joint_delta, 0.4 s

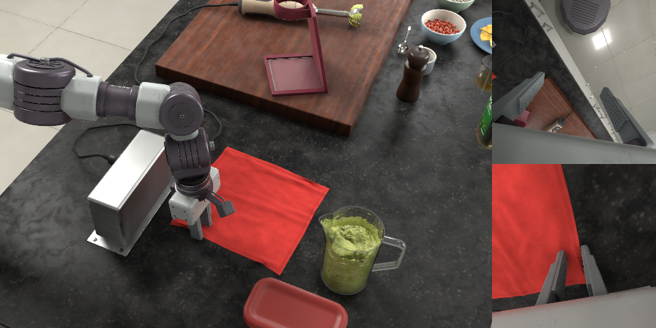R joints 104 51 -127 39 -75 23 -52, 535 -608 0, 6 -6 -100, -74 -67 -1, 25. L joints 159 -4 -134 87 -39 70 -173, 446 -13 317, 0 0 -100, 0 100 0, 104. Torso joints 689. Camera 325 -1323 1025, 26 62 -74, 93 -36 2

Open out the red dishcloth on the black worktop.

R490487502493505502506482 L500499500499500501500500
